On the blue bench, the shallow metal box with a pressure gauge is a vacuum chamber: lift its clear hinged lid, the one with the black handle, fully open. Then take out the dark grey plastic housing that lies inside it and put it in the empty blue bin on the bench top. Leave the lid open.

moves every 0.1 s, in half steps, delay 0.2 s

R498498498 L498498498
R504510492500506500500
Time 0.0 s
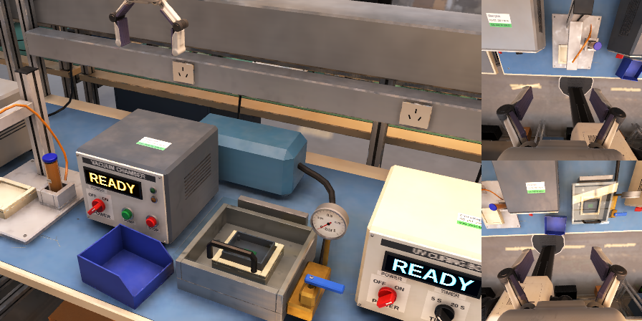C531 R462571456500600500591500458096e429518384 L350585509500600500591500458096e317518437

R511528485502518500500
R521544479504528502500
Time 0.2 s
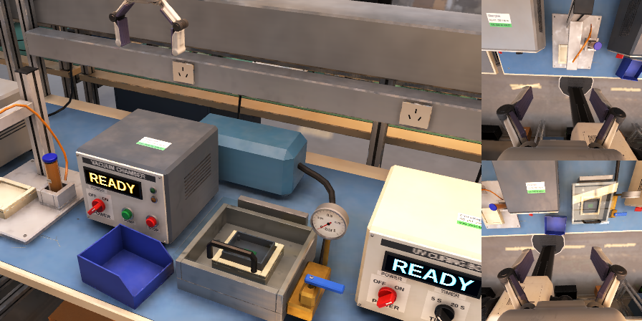C531 R462571456500600500591500458096e429518384 L349585509500600500591500458096e317518437

R527552473506536502500
R529556471506538502500 L502498496
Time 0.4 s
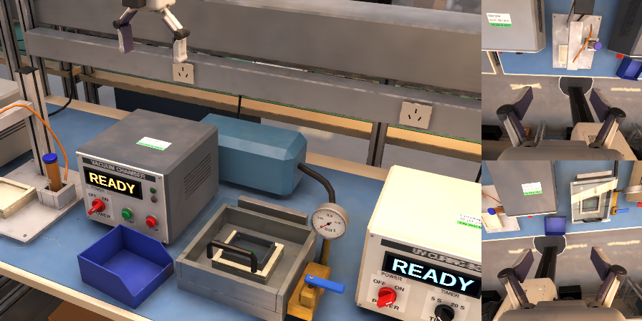C531 R464575455500600501587500450096e430517383 L349585509500600500591500458096e316518437

R527558471504540502500
R527560471504540500500
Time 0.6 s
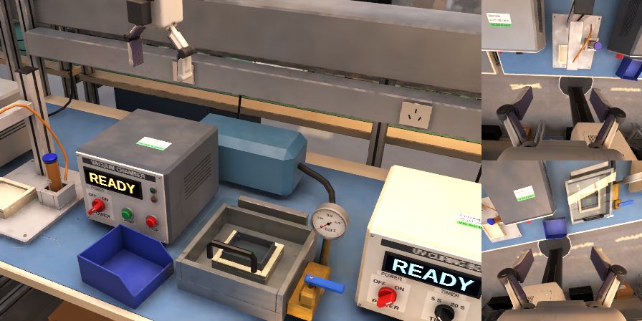C531 R467581452499600503579502439096e432517380 L349585509500600500591500458096e316518437

R527560473504540500500
R527558473504538500500
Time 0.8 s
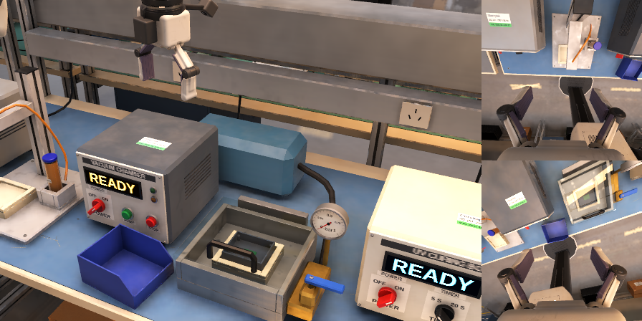C531 R470587449499600504570504428096e436516378 L350585508500600500591500458096e317518437

R527560473506538502500
R527560471506540502500
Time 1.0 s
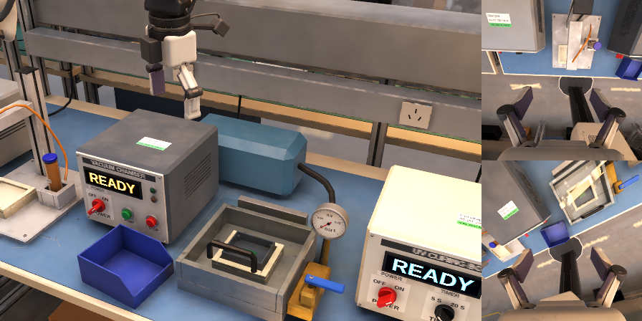C531 R473594447499600506559505419096e439517375 L350585508500600500591500458096e317518437

R529560473504540500500
R529560473504538500500
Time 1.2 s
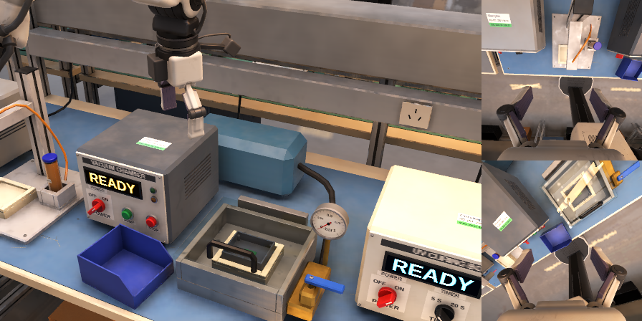C531 R476600444499600508547508412096e444518373 L350585509500600500591500458096e317518437

R527560475504538500460
R525560473504540500460
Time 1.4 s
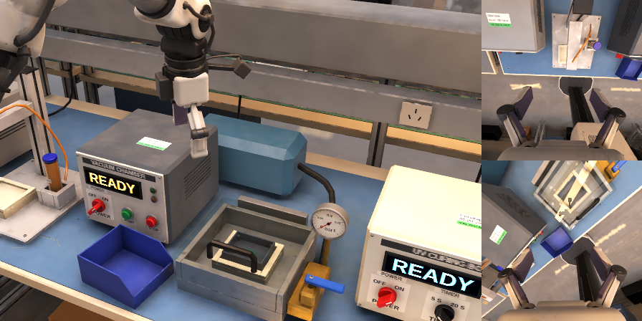C531 R479607441500600510533509406096e449519371 L350585508500600500591500458096e317518437

R525558471504540500460
R527558471504540500460
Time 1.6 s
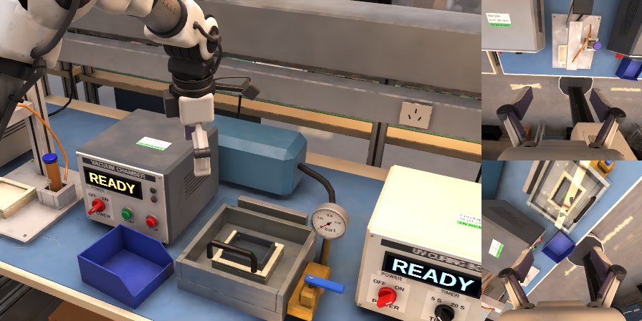C531 R482613439501599511520511403091e454521369 L350585508500600500591500458096e317518437

R527560473504540500482
R529560473504538500500
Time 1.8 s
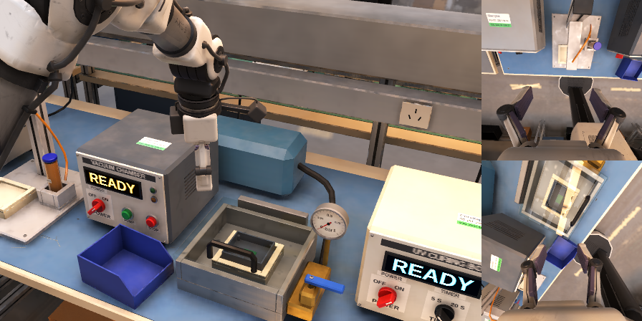C531 R485620436502599513505513401046e459523366 L350585508500600500591500458096e317518437

R529560473504538500500
R527558475504538500500
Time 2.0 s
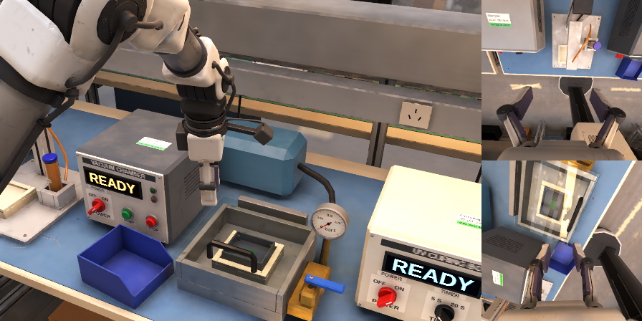C531 R488626433503599514491514401040e464526364 L350585508500600500591500458096e317518437

R525554477504536500500
R519542479504528500500
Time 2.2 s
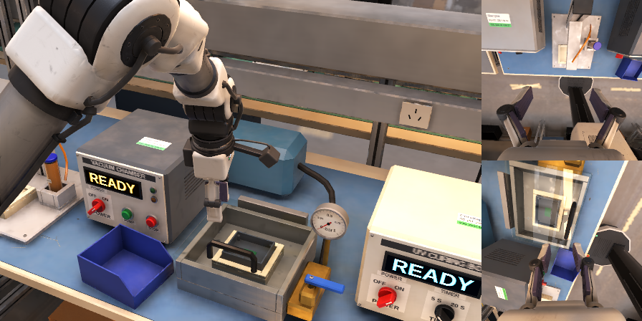C531 R491633431505599515477516404040e470530362 L350585508500600500591500458096e317518437

R513532483502520500500
R505518488500512500500
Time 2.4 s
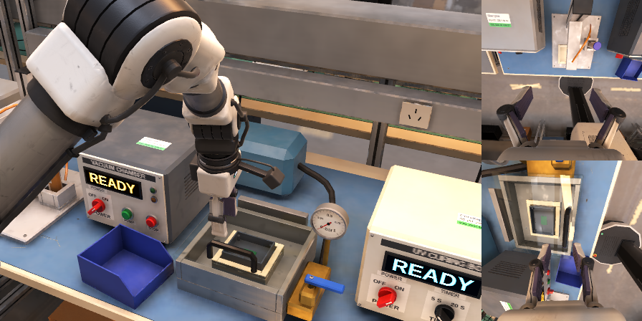C531 R494639429506599516466517408040e475534361 L350585508500600500591500458096e317518437

R500506494500506498500
R498498498
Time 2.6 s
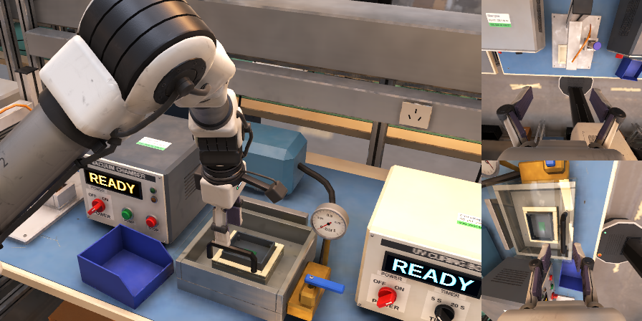C531 R495642427506598516460517410040e478537359 L350585508500600500591500458096e317518437

hold
hold
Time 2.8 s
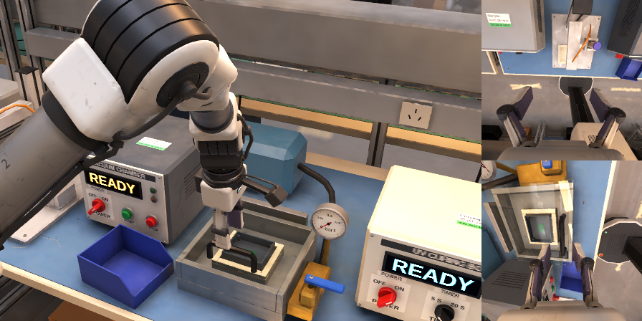C531 R496642427507598516458518411040e479538359 L350585508500600500591500458096e317518437

hold
hold
R498496496
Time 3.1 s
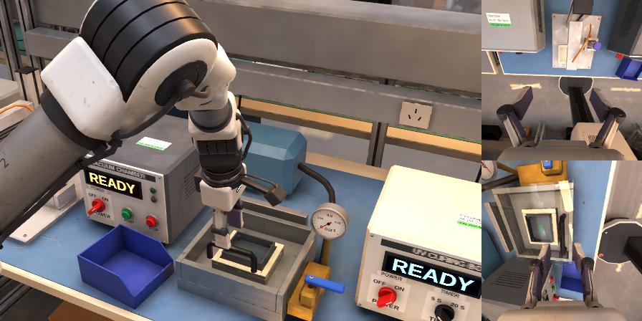C531 R496642427507598516458518411040e479537359 L350585508500600500591500458096e317518437

R496496496
hold
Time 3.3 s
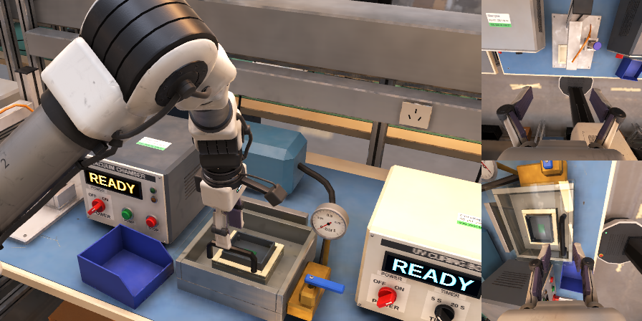C531 R496642427507598516458518411040e479537359 L350585508500600500591500458096e317518437

hold
R498502498
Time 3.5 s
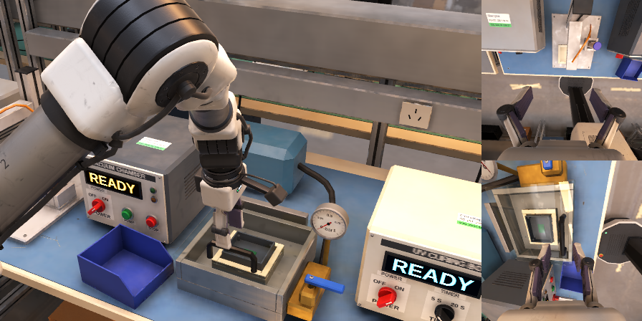C531 R496642427507598516458518411040e479537359 L350585508500600500591500458096e317518437

R500526502
R500550506
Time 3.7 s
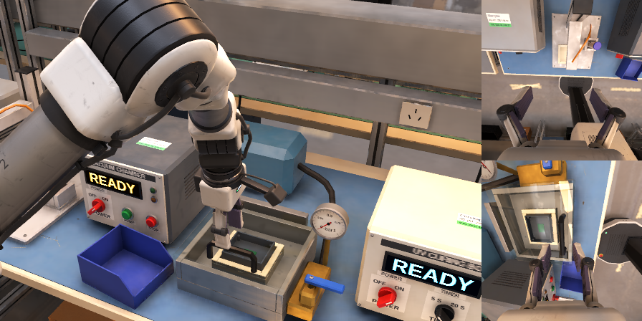C531 R496642427507598516459518411040e479537359 L350585508500600500591500458096e317518437

R500556508
R500546508
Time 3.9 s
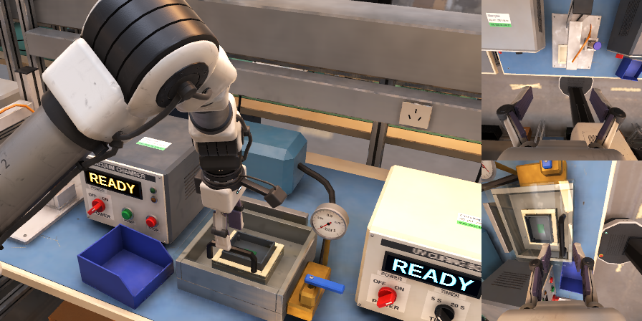C531 R496644427507598516459518411040e479538360 L350585508500600500591500458096e317518437

R498530504
R498514500500500500460
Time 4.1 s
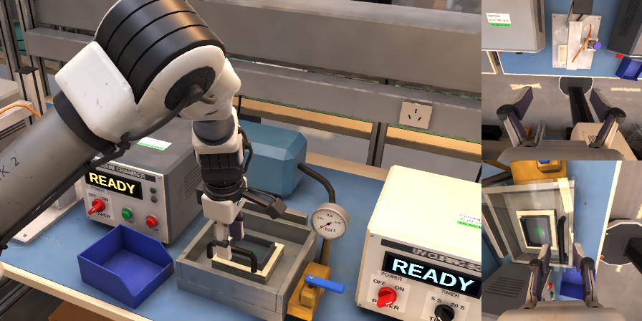C531 R496650428507598516458517411040e480541364 L350585508500600500591500458096e317518437

R498504496
R498502496
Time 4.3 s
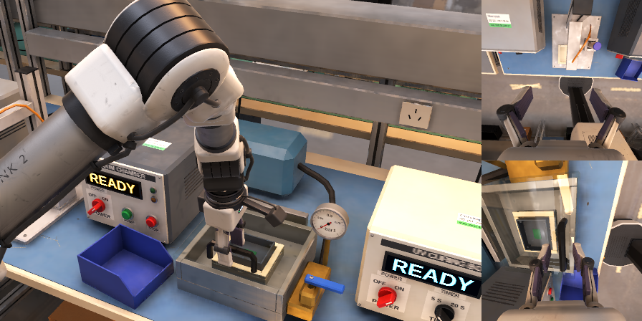C531 R496654429507599516458517411040e481543367 L350585509500600500591500458096e317518437

hold
R498500498
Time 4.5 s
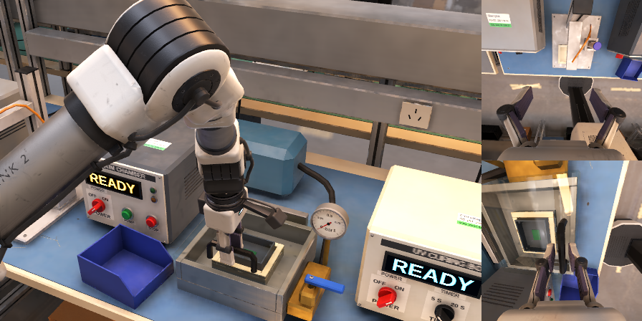C531 R496655429507599515458517411012e481543368 L350585508500600500591500458096e317518437

R498492500
R500476504502500500500
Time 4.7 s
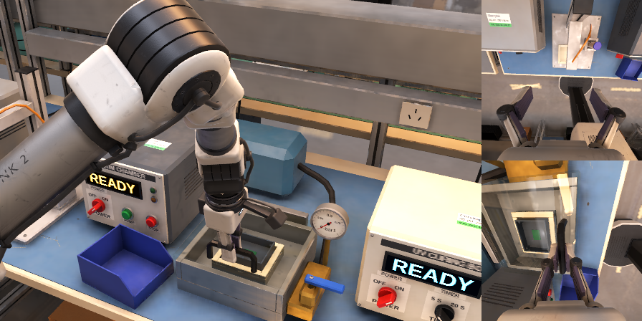C531 R497655429507599516458517411011e481543368 L350585508500600500591500458096e317518437

R503448512
R507422522506500498500
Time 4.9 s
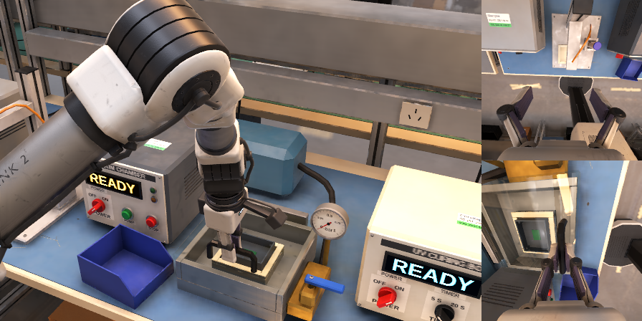C531 R497655429507599515458517411011e481543368 L350585508500600500591500458096e317518437

R516404535508502496500
R524396547
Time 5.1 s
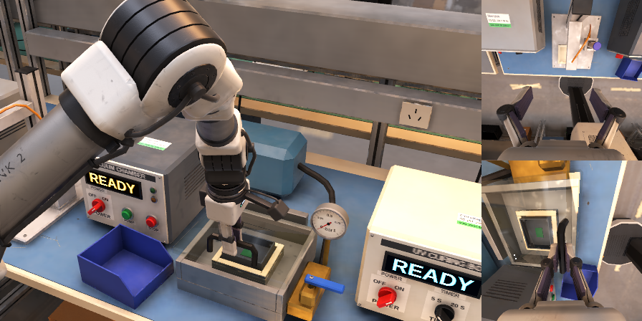C531 R497649430506599515459517411011e480541367 L350585508500600500591500458096e317518437

R531398561506502494500
R535406572508502494500
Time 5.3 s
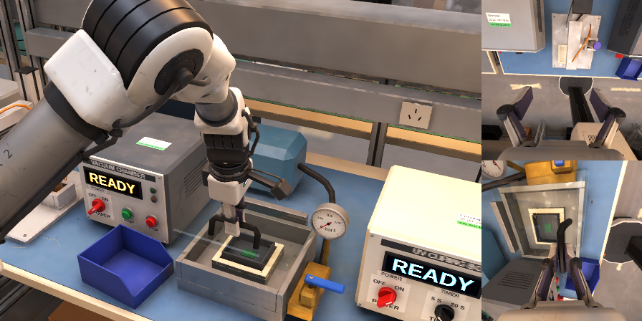C531 R499640433506598517458518411011e477538365 L350585508500600500591500458096e317518437

R540416582508502494500
R540428588508502494500
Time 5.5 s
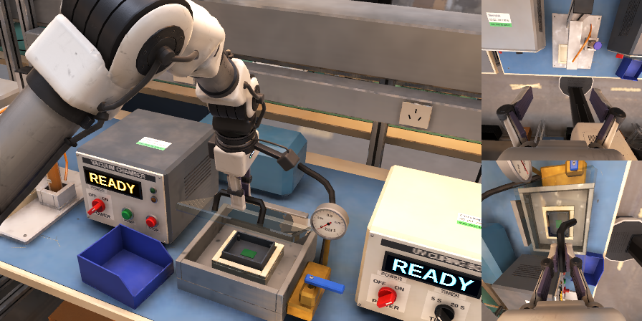C531 R501630439507598518459519411011e473534368 L349585508500600500591500458096e317518437

R540444590508502492500
R540460588508502494500
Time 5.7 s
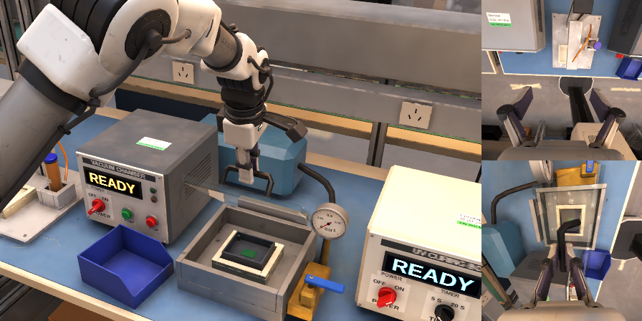C531 R505622447507598519459520411011e469533373 L350585508500600500591500458096e317518437

R536474578508502494500
R529484565
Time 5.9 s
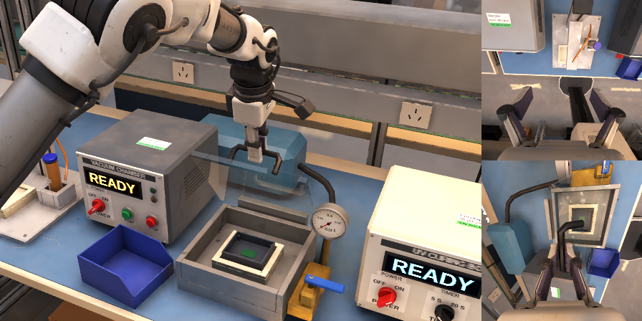C531 R509616456509598520459522411011e467534380 L350585508500600500591500458096e317518437

R518492539
hold
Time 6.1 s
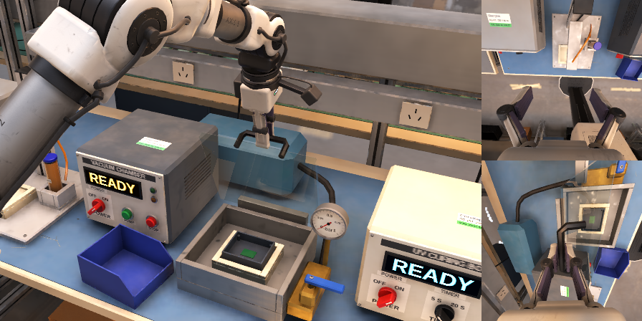C531 R513614464509597522459524412011e466538387 L350585508500600500591500458096e317518437

R500498504
hold
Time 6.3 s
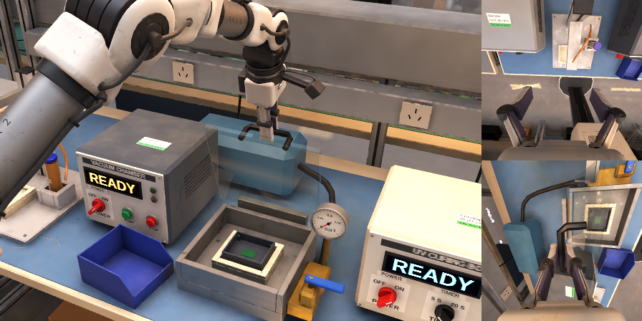C531 R514613467510597522459524412011e466540391 L350585508500600500591500458096e317518437

hold
R498498502502500498515
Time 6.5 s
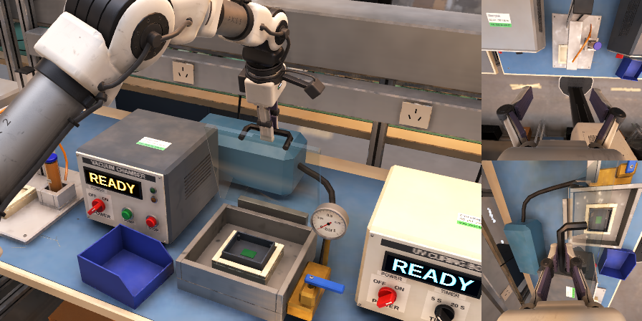C531 R514613467510597522459525412011e465540391 L350585508500600500591500458096e317518437

hold
R498500500502500500500
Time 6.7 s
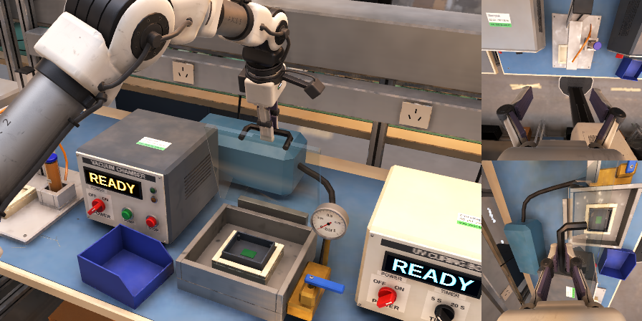C531 R514613467510597523459525412011e465540391 L350585508500600500591500458096e317518437

hold
R496478490 L496498496
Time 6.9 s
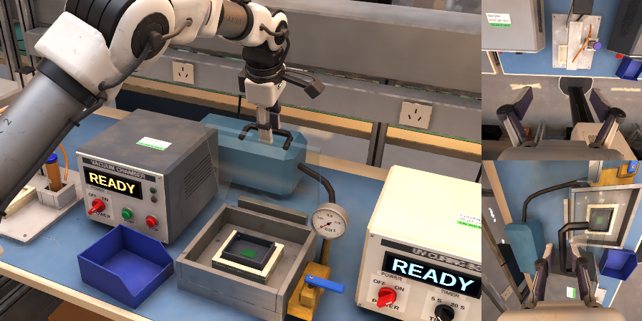C531 R514614468511597523459525412026e465540391 L350585509500600500591500458096e317518437

R493444484
R482432465504500498500
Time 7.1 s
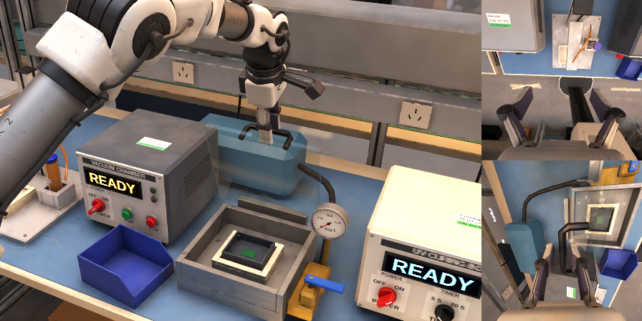C531 R514614467510597523459525412026e466540391 L350585509500600500591500458096e317518437

R469446437506500496500
R460478414508502496474
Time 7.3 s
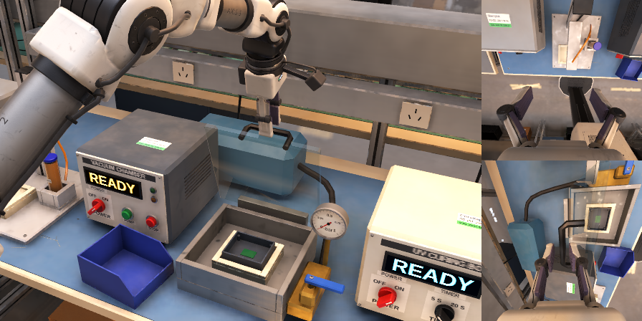C531 R514607465511596524459526413026e465538389 L350585508500600500591500458096e316518437

R460510408510502496500
R469548431508500498500
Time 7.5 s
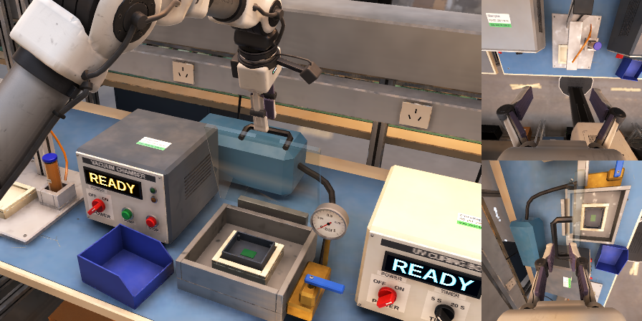C531 R510603458513596527460530413026e463532381 L350585509500600500591500458096e316518437

R487584475
R509572522
